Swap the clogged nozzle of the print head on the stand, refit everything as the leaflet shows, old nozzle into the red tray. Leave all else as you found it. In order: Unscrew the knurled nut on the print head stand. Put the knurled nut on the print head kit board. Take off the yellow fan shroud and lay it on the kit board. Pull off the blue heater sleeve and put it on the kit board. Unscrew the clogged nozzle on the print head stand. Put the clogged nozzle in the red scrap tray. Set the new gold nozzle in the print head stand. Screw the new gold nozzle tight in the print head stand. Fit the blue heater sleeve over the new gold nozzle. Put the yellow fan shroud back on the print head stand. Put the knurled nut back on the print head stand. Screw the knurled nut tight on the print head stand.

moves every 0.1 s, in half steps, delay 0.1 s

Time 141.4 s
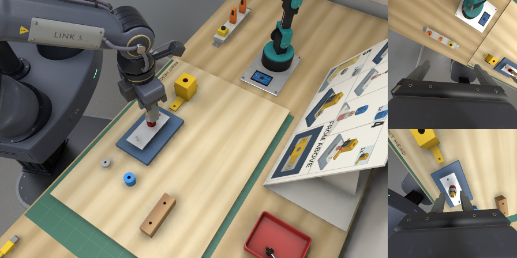C557 R471654359500600500559500419037e412553327 L515614444500600500480500402110e440553468

R499484499
R497472497
R494466486500498500500
R487468468500494500500
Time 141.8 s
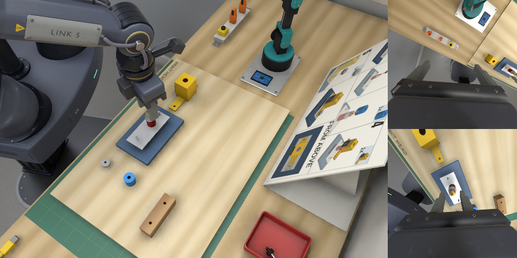C557 R471651358500600500559500419037e411553327 L515614444500600500480500402110e440553468

R478478440500488500500
R470490418500482500500
R469496406500476500500
R469506406499474501500
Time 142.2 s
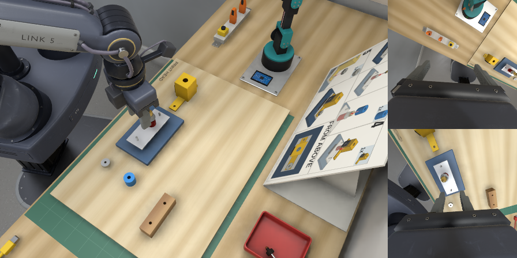C557 R468646349500600500564500423037e401551324 L515614444500600500480500402110e440553468

R470528416497474500500
R475550431499474499500
R482568452500478500500
R488574472500482500500
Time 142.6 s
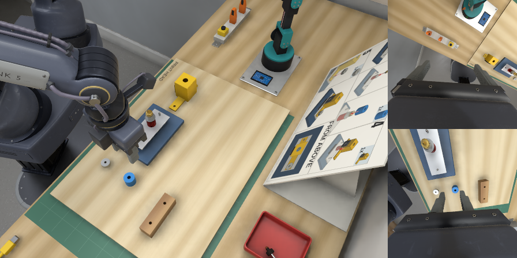C557 R461652329501600500579500438037e395551321 L515614444500600500481500402110e440553468

R494560489500488500500
R497538497500494500500
R500518500
hold
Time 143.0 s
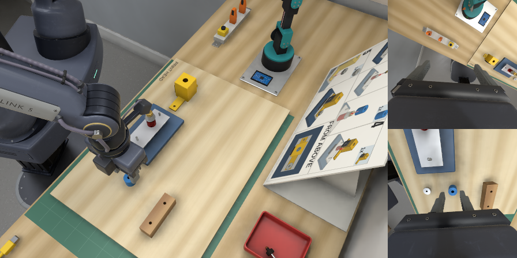C557 R460665325500600501584500446037e402554318 L515614444500600500481500402110e440553468

hold
R499500501499500499503
R499514501
R499528501
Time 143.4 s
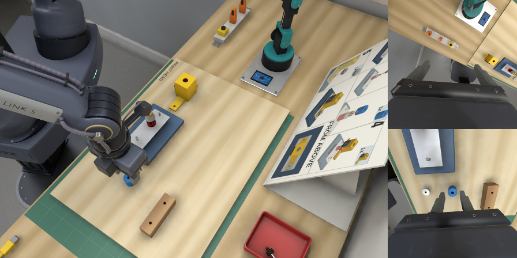C557 R460666325500600500584500446037e402554318 L515614444500600500480500402110e440553468

R499534501
R499528501
R499516501500500500500
hold
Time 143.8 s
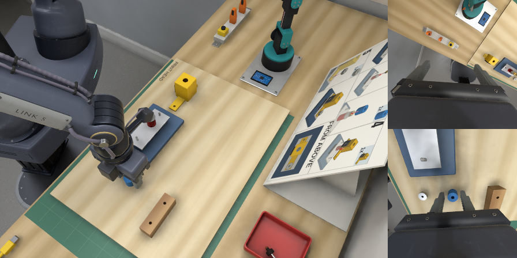C557 R460671325500600500584500446040e407556317 L515614444500600500480500402110e440553468

hold
hold
R499498499500500500461
hold
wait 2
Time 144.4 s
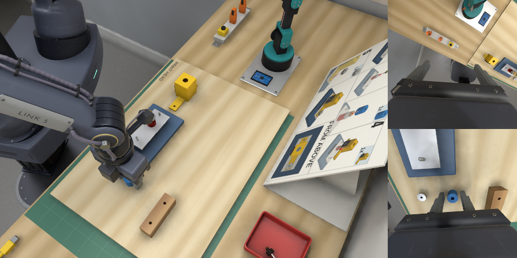C557 R460673325500600500584500446040e408556317 L515614444500600500481500402110e440553468

hold
hold
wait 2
R499490501
R499474501
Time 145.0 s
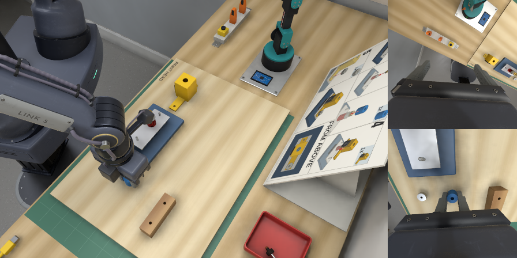C557 R460673325500600500584500446024e408556317 L515614444500600500480500402110e440553468

R500448503501496499500
R502420507506490497500
R505404521508486497500
R510400538511484497500
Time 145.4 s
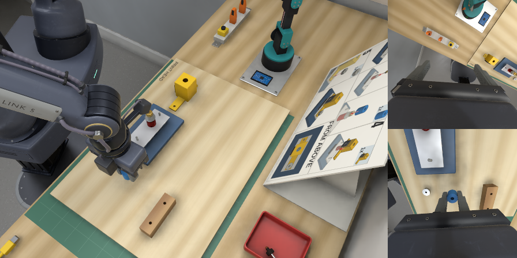C557 R460663326501600502586500449024e400553319 L515614444500600500480500402110e440553468

R518422562511480497500
R527456587513478496500
R531486603513480496500
R533498604511484494500
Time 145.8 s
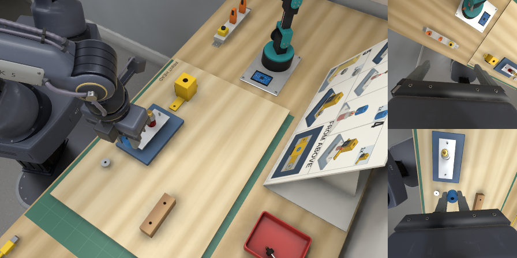C557 R464647338503599510592501461024e394550322 L515614444500600500481500402110e440553468

R528502589508488494500e544510498
R519506563506492497500
R509506534503496497500
R502502516
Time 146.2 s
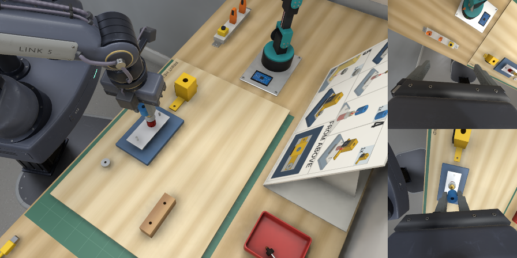C557 R470647356505599516595500470024e403552322 L515614444500600500480500402110e440553468

hold
hold
R499500499
hold
hold
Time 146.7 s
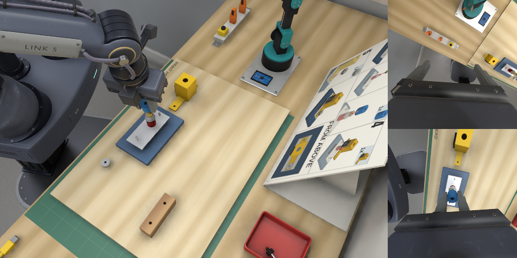C557 R471648358506598516596499471024e404552322 L515614444500600500480500402110e440553468

R500500500
hold
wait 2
R497508500
R497516500
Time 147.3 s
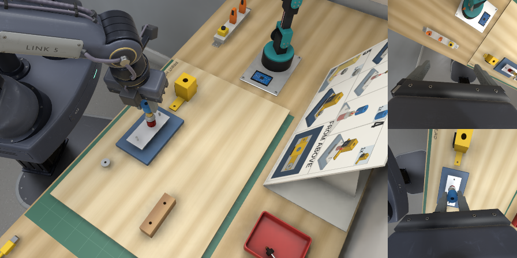C557 R471648358506598516596500471024e404552322 L515614444500600500481500402110e440553468

R497522500
R497524500500496500500
R497520500500482497500
R497516500498460493500
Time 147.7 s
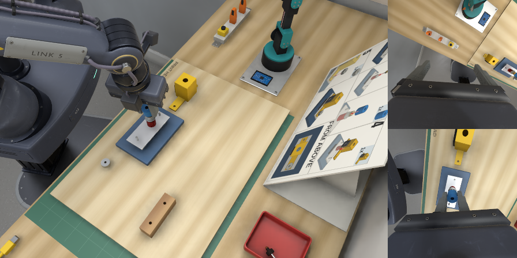C557 R471652358505598516596500471024e407553322 L515614444500600500480500402110e440553468

R500508500494432489500
R500506500490412487500
R499504501487402490500
R497502500483408495500
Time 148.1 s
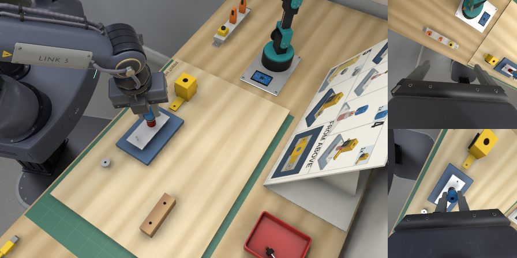C557 R471655359505599515598493517024e409555320 L515614444500600500481500402110e440553468

R497502500479424499500e528512500
R497502500477446503500
R499500499486470503500
hold
